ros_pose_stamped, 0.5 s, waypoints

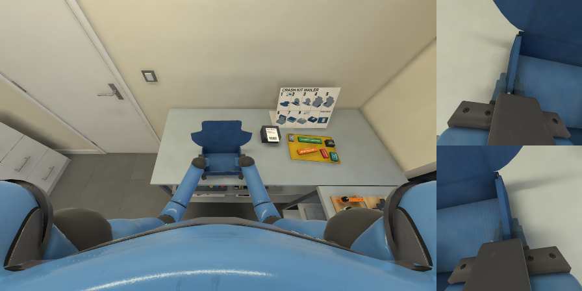R 526 -144 28, 49 2 -87, 2 -100 -1, 17. L 523 102 34, 52 1 -86, 3 -100 0, 16. Base. Head 0 58. Camera 92 1 907, 53 0 -85, 0 -100 0
right_pose: {position: {x: 0.5255, y: -0.1444, z: 0.0275}, orientation: {x: -0.967, y: -0.009, z: -0.254, w: 0.006}}
right_gripper: {position: 0.0170}
left_pose: {position: {x: 0.5232, y: 0.1023, z: 0.0335}, orientation: {x: -0.963, y: -0.013, z: -0.268, w: 0.003}}
left_gripper: {position: 0.0162}
base: {forward: 0.0000, left: 0.0000, turn_left: 0.000}
head: {pan: 0.000, tilt: 1.013}

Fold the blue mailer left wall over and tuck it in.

right_pose: {position: {x: 0.5267, y: -0.1451, z: 0.0154}, orientation: {x: -0.965, y: -0.008, z: -0.264, w: 0.005}}
right_gripper: {position: 0.0169}
left_pose: {position: {x: 0.5232, y: 0.1023, z: 0.0155}, orientation: {x: -0.964, y: -0.013, z: -0.264, w: 0.006}}
left_gripper: {position: 0.0203}
base: {forward: -0.0003, left: 0.0002, turn_left: 0.000}
